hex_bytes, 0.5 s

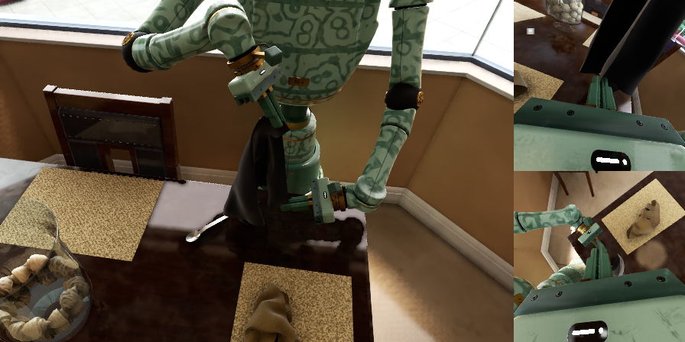R 53 491 581, 48 82 -31, -53 0 -85, 2. L 89 766 564, -96 27 2, -1 -11 99, 2. Camera 1670, 1 75 67, 100 -2 0

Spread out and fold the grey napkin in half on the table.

75990372A7E68787F6FFFB067D05638385B080DFFF
